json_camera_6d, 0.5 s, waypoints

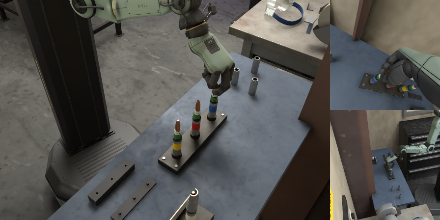R 148 -71 946, 1 71 71, 63 55 -56, 0, tips 20 48 148, 31 64 149, 8 68 150, -13 51 68. Base. Camera 767, 0 -71 -70
{"arm": {"position": [0.148, -0.071, 0.946], "rotation": [0.779, -0.448, 0.439, 0.627, 0.546, -0.556], "gripper": 0.000, "thumb": [0.020, 0.048, 0.148], "index": [0.031, 0.064, 0.149], "middle": [0.008, 0.068, 0.150], "ring": [-0.013, 0.051, 0.068]}, "base": [0.000, 0.000, 0.000]}

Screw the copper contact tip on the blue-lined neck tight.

{"arm": {"position": [0.149, -0.070, 0.946], "rotation": [1.000, 0.004, -0.013, -0.012, 0.702, -0.712], "gripper": 0.000, "thumb": [0.020, 0.058, 0.144], "index": [0.029, 0.059, 0.147], "middle": [0.008, 0.061, 0.146], "ring": [-0.013, 0.051, 0.068]}, "base": [0.000, 0.000, 0.000]}
